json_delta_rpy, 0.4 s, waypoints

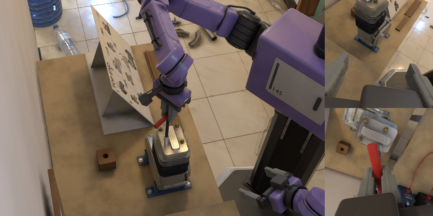R 432 -226 449, 0 0 -100, 0 100 0, 13. L 395 63 365, -10 -80 -59, -99 13 0, 94. Base. Camera 1100 268 1592, -47 -37 -80, -66 75 5

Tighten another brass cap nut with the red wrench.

{"right": {"position": {"x": 0.9, "y": 1.1, "z": -0.2}, "rotation": {"roll": -0.1, "pitch": 0.0, "yaw": -54.2}, "grip": 0.12}, "left": {"position": {"x": -0.2, "y": -0.1, "z": 0.1}}}
